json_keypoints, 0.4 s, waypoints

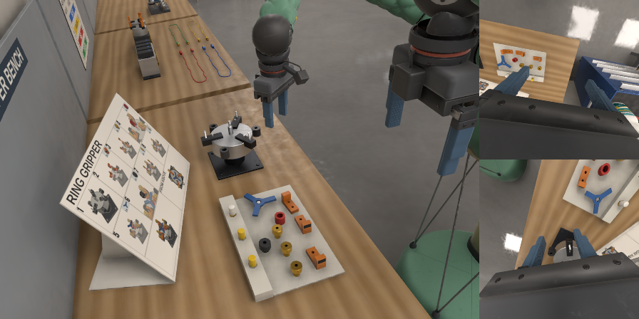R 730 -115 198, -1 -1 -100, 76 65 -1, 55. L 655 302 376, 0 0 -100, 0 100 0, 110. Camera 964 657 686, -13 -78 -61, -97 24 -10
{"right": {"points": [730.4, -114.1, 318.0, 701.2, -139.4, 198.4, 758.3, -90.8, 197.7]}, "left": {"points": [655.2, 301.7, 495.6, 654.9, 366.7, 375.6, 655.0, 236.7, 375.5]}}

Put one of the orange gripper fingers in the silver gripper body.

{"right": {"points": [742.7, -29.5, 245.9, 714.7, -39.5, 126.0, 770.5, -20.4, 125.9]}, "left": {"points": [655.2, 302.1, 495.0, 655.0, 367.2, 375.1, 655.1, 237.2, 374.9]}}
